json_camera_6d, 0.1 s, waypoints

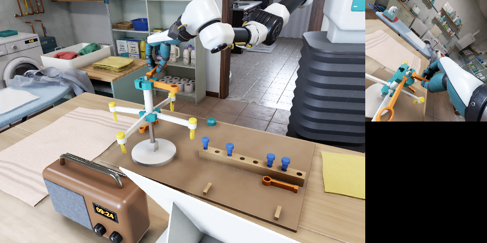R -80 -164 822, -18 74 65, -85 -45 28, 3, tips 15 38 125, 23 55 126, 5 56 125, -10 43 56, -22 41 50. Base. Camera 553, -4 -87 -49
{"arm": {"position": [-0.080, -0.164, 0.822], "rotation": [-0.499, 0.500, -0.708, -0.848, -0.451, 0.278], "gripper": 0.003, "thumb": [0.015, 0.038, 0.125], "index": [0.023, 0.055, 0.126], "middle": [0.005, 0.056, 0.125], "ring": [-0.010, 0.043, 0.056], "little": [-0.022, 0.041, 0.050]}, "base": [0.000, 0.000, 0.000]}

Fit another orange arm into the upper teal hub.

{"arm": {"position": [-0.078, -0.160, 0.827], "rotation": [-0.500, 0.368, -0.784, -0.829, -0.465, 0.311], "gripper": 0.000, "thumb": [0.015, 0.053, 0.119], "index": [0.022, 0.047, 0.123], "middle": [0.005, 0.051, 0.123], "ring": [-0.010, 0.043, 0.056], "little": [-0.021, 0.041, 0.052]}, "base": [0.000, 0.000, 0.000]}
